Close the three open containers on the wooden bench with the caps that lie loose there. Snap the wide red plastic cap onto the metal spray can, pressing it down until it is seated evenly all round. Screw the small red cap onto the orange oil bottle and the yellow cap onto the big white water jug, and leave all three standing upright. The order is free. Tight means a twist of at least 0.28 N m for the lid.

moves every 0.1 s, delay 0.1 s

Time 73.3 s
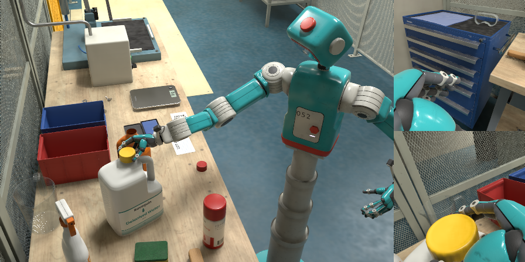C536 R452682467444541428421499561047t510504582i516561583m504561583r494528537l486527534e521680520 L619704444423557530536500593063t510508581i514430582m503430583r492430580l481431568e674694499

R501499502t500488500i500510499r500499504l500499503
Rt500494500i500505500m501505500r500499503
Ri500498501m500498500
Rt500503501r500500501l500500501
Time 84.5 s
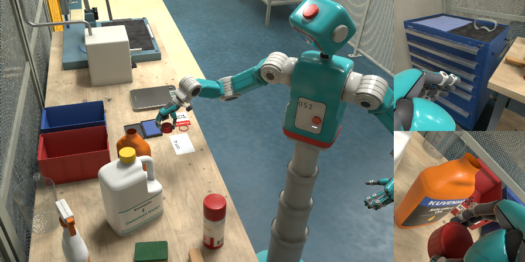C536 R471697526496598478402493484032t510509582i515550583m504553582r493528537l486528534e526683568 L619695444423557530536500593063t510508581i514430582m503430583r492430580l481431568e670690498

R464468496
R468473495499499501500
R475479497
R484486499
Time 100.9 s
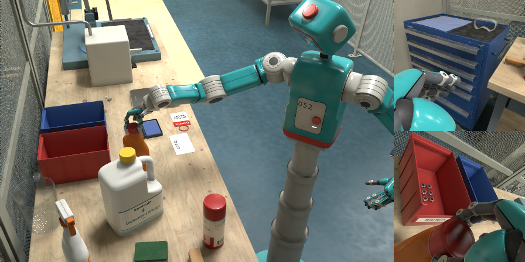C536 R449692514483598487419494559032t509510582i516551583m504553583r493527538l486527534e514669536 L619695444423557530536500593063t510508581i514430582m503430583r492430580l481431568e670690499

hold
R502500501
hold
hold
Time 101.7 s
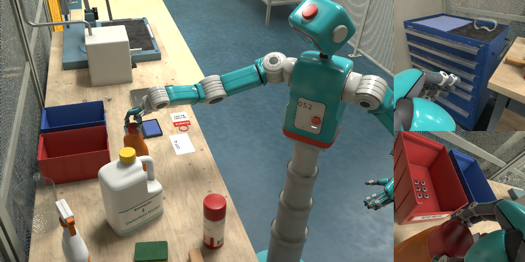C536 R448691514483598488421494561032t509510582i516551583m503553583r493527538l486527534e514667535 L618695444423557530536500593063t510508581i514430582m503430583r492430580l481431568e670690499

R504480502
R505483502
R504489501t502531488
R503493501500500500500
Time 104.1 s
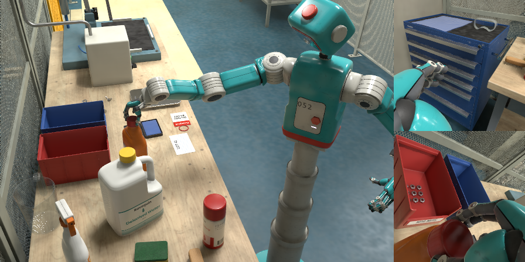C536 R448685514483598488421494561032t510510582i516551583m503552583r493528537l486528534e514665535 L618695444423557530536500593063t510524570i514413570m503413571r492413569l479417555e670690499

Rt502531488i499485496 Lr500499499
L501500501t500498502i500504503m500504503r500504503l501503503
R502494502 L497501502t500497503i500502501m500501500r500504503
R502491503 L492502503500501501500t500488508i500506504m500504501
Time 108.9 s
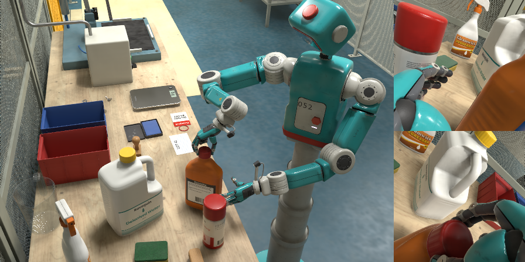C536 R506692482495598480400495498032t510509582i515550583m504552582r493528537l486528534e513666540 L519717472420526554556500583063t510512579i514423576m503420576r492418573l481421559e607697484

L480498514i500496499m500498500e474488510
L485498513i500493497e478489510
L491498510i500498499e484491508
R502500501 L496498506e490494505
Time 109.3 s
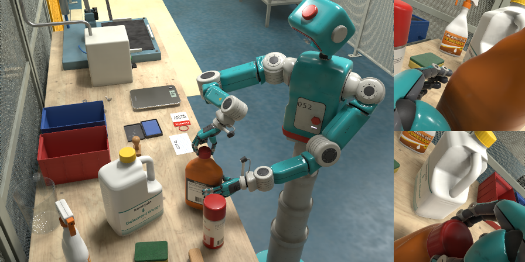C536 R506692482495598480400495498032t510510582i516551583m504552582r493528537l486528534e513666540 L512717477421526555557500582063t509519575i514419575m503418576r492418573l481421559e598693489

Lt501501499e494496502
hold
hold
hold
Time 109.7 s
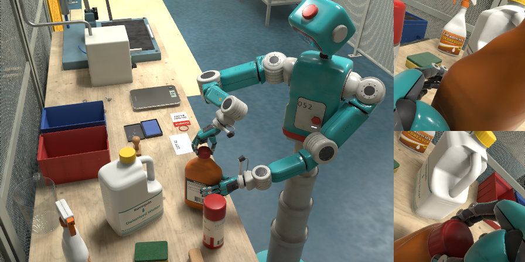C536 R506692482495598480400495499032t509510582i516551583m504553582r493528537l486528534e513666540 L511717478421526555557500582063t509521573i514419575m503418576r492418573l481421559e597692489

R502501501t501524493i499488498m500487496 L501499501t501500500i500505503m500505503r500504503l501504504
R501500501501499500500t500508499i500496500m500495499 L500500501
R501500501506495499500t500499500i500501500m500501500 Lm500505503r500504503l501504504
R501499500511491497500t500496500i499503500m500503500 L501499501i500504502m500505503r500505503l500504503
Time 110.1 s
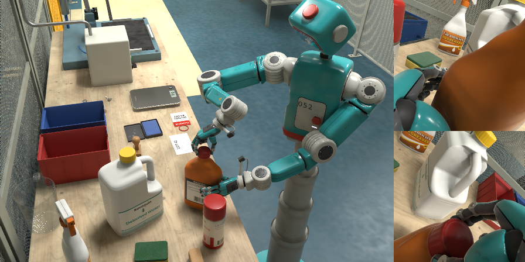C536 R506692483496599483400495496034t510509582i516553583m504554582r493528537l486528534e513666540 L511718478421526555557500582063t510521573i514423577m503423579r492422576l482425563e596692490

R502499499513490497500t499495500i499504500m500504500 Li500503502m500505503r500505503l500508506
R502499498513488499500t499491499i499507499m500508500r500500501l500500501 Li500503502m500505503r500505503
R502499499508482500500t500494500i499507500m500508500r500499504l500499504 Li500502502m500505502r500505503
R502498501503474500500t500497500m500503500l500499503 Li500504502m500505501r500505502l500503502
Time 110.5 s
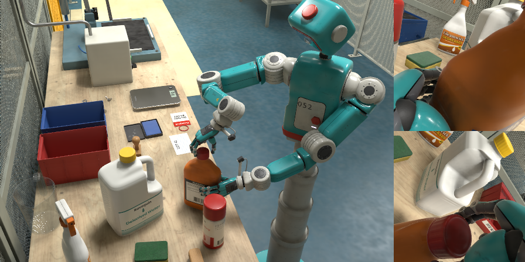C536 R506692482500600500403500475050t509502582i516561582m504562583r493528539l486527535e513665538 L510718477421526555557500582063t510521573i514426580m503429582r492427579l482432568e595691490

R502498502500465500500t500501500m500497500r500499502 Li500504502m500505500r500505501l500503502
R503499502500457500500i500497500r500500501l500499502 L503497501500500500500i500505502m500506500r500505500l500504502
R502499501500454500500i501496500r500500501 Lm500506500r500505500l500504502
R502499500500453500500i501494500m501497500 Li500503501m500506500r500505500l500504502
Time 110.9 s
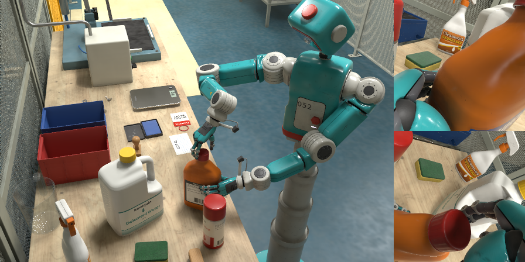C536 R506692483500600501433501426050t510503582i515563582m503561583r493527541l486526538e512662549 L510718478421526555557500582063t510522573i514431582m503436582r492434580l481437570e596692490

R503500500499453500500i501494500r500500501 Li500505500m500506500r500505500l500504502
R503500500499453499500i501494500m501496500r500500501l501500501 L503498500i500507500m500506500r500505500l500504501
R502499500500453500500i501495500m501496500r500500501 Li500506500m500505500r500505500l500505501
R502499500500452500500i500499500r500500501 Li500507500m500500501r500505500l500505500
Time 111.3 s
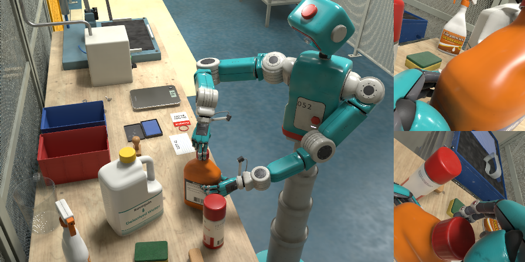C536 R506692482501600501496501400045t510503582i516557582m504559583r493527543l486526539e512661553 L510718477421526555557500582063t510522573i514438582m503441582r492440580l482442572e596691490

R502499501499452500500i500501500 Li500507500r500505500l500505500
R502499501499452500500 Li500506500r500505500l500504500
R503499501499452500500 Lt500490505i500507500m500504499r500502500l500501500
R503499501500452500500m500501500 Lt501478510i500514500m500508499r500503500
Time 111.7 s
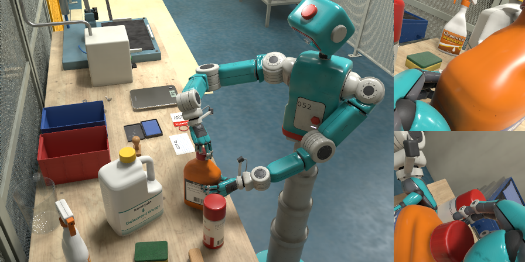C536 R506692482501600500561500421045t510503582i516558582m505557583r493527543l486526539e512663544 L510718477421526555557500582063t510521573i514441582m503441583r492443580l481446572e596692490

R502499501500452501500 Lt502468510i500520498m500511498r500505500
R502499501499454501500 Lt501476508i500520498l501502500
R503499501500461500500 Lt502480503i499522496m500512497r500508499l500503500
R504499502500470500500 Lt502474502i499529492m500520496r500508499
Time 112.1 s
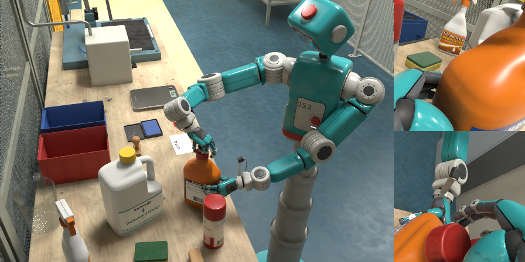C536 R506692482501600500597499474045t510503582i516558582m505558583r493527543l486526539e515662528 L510718477421526555557500582054t509508581i514444583m503444583r492444580l482447572e596692490

R504499502500482500500 Lt502469500i499530492r500508499l500503500
Li499530491m500519496r500508499
hold
Lt502470500r500508499l500502500
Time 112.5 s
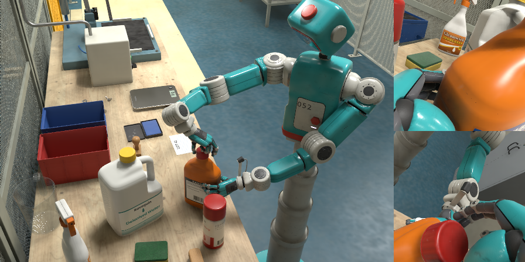C536 R506692482501600500599499490046t510502582i516558582m505558583r493527543l486526539e516661524 L510718477420526555557500582052t509508581i518446583m502446584r492446580l482449572e596692490

R503499502t500501501
Rt500502501
R502499503
R498499505t500501500 Lt503470500r501508499l501503500
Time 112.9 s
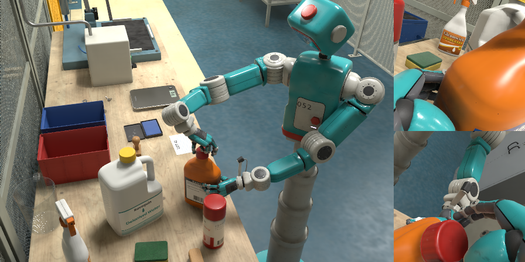C536 R506692482501600500599499490045t510503583i516558582m505558583r493527543l486526539e516661524 L510718477421526555557500582052t510508581i518446583m502446584r492446580l482449572e596692490

R497499505
hold
Li495529490
hold
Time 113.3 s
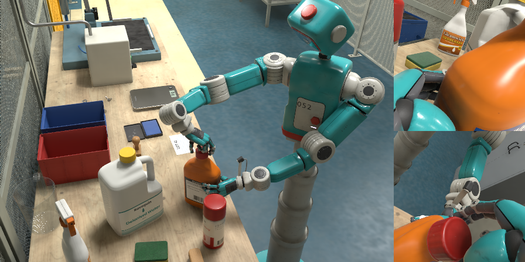C536 R504691483501600500599499490045t510504582i516558582m505558583r493527543l486526539e516660523 L510718477421526555557500582052t510508581i518446583m502446584r493447580l482450572e596692490

hold
hold
hold
R505499503
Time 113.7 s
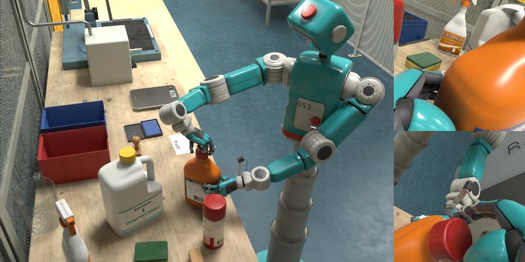C536 R504691483501600500599499490045t510503582i516558582m505558583r493527543l486526539e516660523 L510718477420526555557500582052t510508581i516446583m502446584r492447580l482450572e596692490

R505499503500500501500
hold
Lt501469500i498529491m501517496
hold
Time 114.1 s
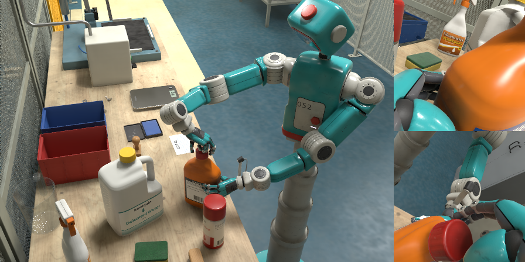C536 R505691483500600500599500490045t510503582i516558582m505558583r493527543l486526539e516660524 L510718477420526555557500582052t510508581i514446583m502446584r492447580l482450572e596692490

Rt500504500i500494500m500495500 Li499528491r500507500l501501500
Li504526493
Ri500494500m500495500
Rt500504500i500495500m500501500
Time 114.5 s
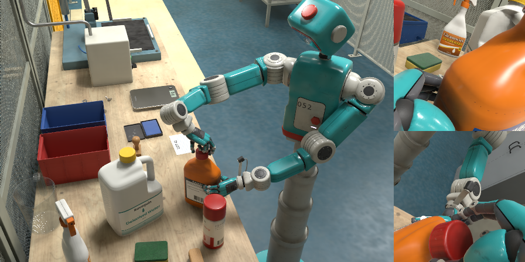C536 R505691483500600500599500490037t510507582i516553583m505555583r493527543l486526539e516660524 L510718477420526555557500582052t510508581i513446583m503446584r492446581l482450572e596692490

Ri499500500
Rt500504500 Li499527492l499501500
Rt500505500i499497500m499497500
Rt501515497i499490499m499491498r500500499l500500499
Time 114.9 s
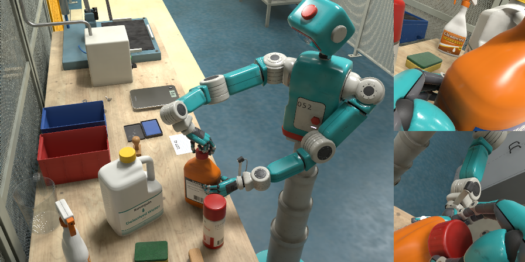C536 R505691483500600500599500490036t510510582i516554583m504556583r493527543l486526539e516660524 L510718477420526555557500582052t509508581i510446583m503446584r492446581l482450572e596692490

Rt501519495i499488498m499489497r500500498l500500498 L503498502
Rt502522493i499487497m500488497
Rt502526491i499485497m500487497r500500498
Rt503528490i498484497m500486497r500500498l501500498
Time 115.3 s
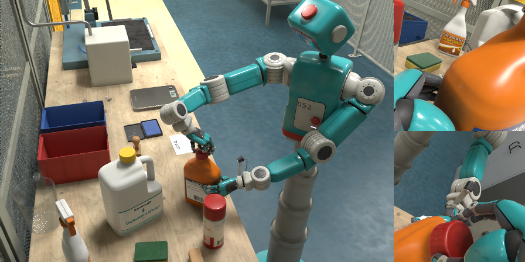C536 R505692483500600500599500490032t510511582i516551582m504554582r493527541l486526538e516660524 L510718477420526555557500582052t510508581i509446583m502446584r492447581l481450572e596692490

Rt503531488i498481495m500483495 Lt501469500i504526493l499501501
Rt503531487m500482495r500500498
Rt503532487l500500498
Rt503533486i497480495r500500498 Lm500516496l501500500
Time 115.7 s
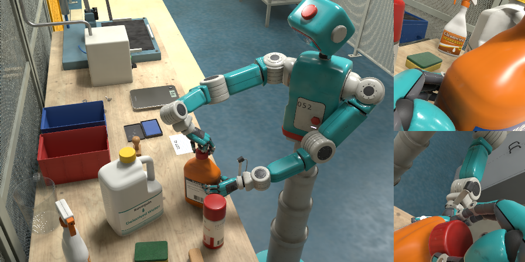C536 R505691483500600500599500490031t510511582i517551583m504554583r494527539l486526536e516660524 L510718477420526555557500582052t510508581i514446583m503446584r492447581l481450573e596692490

Rt503534485i497480494m499482494 Li499527492l501499500
Rr500501499l500501499
Rt504536482i498479493m499480493
Rt505539479i498477492m500479492r500501499
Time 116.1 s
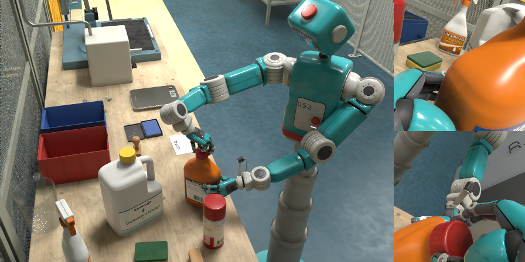C536 R505691483500600500599500490031t510511582i516551583m504553583r494527538l486526534e516660524 L510718477420526555557499582052t511508581i516446583m503446584r492447581l482449573e596692490

R504499501500502500500l500501500
R503499502500513500500e496499508
R503499502500526500500m498478492r500501500
R503499503500538501500
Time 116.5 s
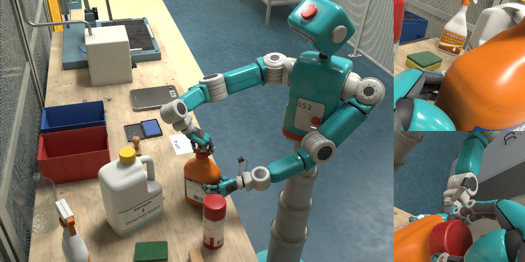C536 R505692483501600501596500471030t509512582i520549582m505554582r494528537l486527534e514661529 L510718477421526555557499582052t511508581i516446583m503446584r492447581l482449573e596692490

R503499502500547501500
R503499502500551500500
R503499501499551500500
R502500500500551501500
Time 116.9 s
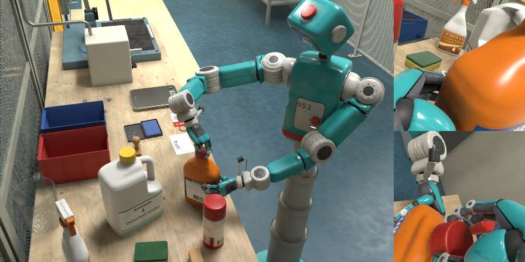C536 R505692483500600501554500416029t510512582i520548582m503554583r494529537l486527534e512662546 L510718478421526555557499582052t511508581i516446583m503446584r492447581l482449573e596692490

R502500500500552501500
R502500500500552500500t506538479i494479492
R502500501500552500500
R501500500500552501500
